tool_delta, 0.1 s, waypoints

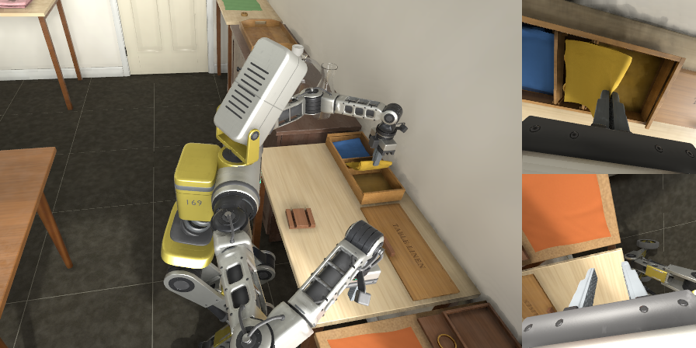R 241 765 463, 0 100 0, -98 0 -21, 40. L 488 831 1074, 0 100 0, 21 0 -98, 3. Base. Camera 936, 4 65 76, 100 -6 0

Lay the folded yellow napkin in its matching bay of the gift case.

R500499500 L500554537500500500503 B500500500
